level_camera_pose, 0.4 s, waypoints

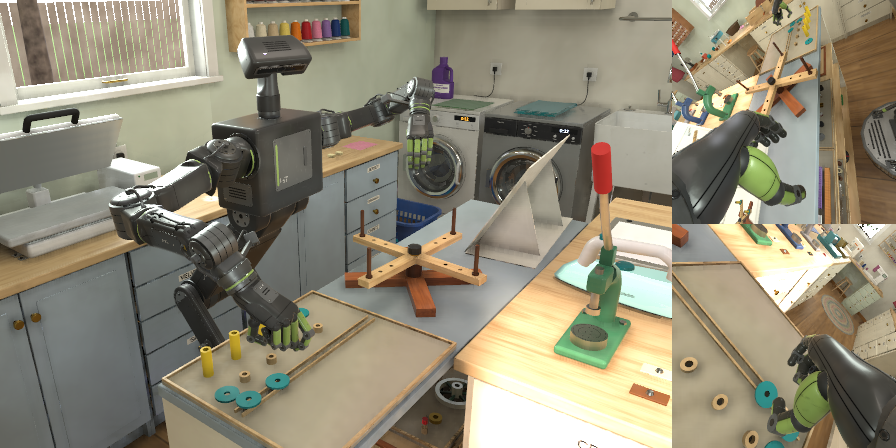R -110 583 885, 0 100 0, 94 0 -33, 30, tips 15 16 107, 16 78 107, 6 43 74, -10 40 66, -21 39 60. L 219 457 1670, -1 100 0, 12 0 99, 72, tips 15 -3 124, 21 -90 125, 4 -90 126, -12 -91 121, -28 -93 108. Base. Camera 663, -1 36 93, 100 2 0
R472646471500600500594500467030t500500500i500500500m500500500r500500500l500500500 L555614668499600500512500599072t500500500i500500500m500500500r500500500l500500500 B500500500

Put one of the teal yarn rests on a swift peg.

R471657469500600500594500467030 Lt500500501i500500501
